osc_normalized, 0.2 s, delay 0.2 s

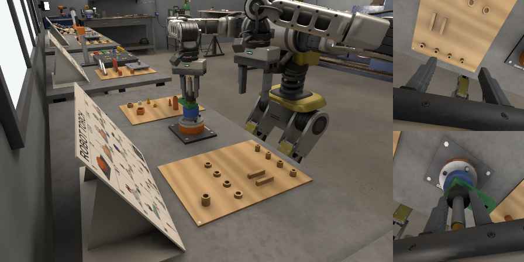R 421 -3 934, 0 0 -100, 71 -70 0, 35. L 371 287 1010, 0 0 -100, 17 -99 0, 70. Base. Camera 814 836 1236, -40 -81 -44, -89 45 -2

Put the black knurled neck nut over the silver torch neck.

[0.000, 0.000, -0.003, 0.000, 0.000, 0.000, 0.99, 0.000, 0.000, 0.000, 0.000, 0.000, 0.000, -0.26, 0.000, 0.000, 0.000]
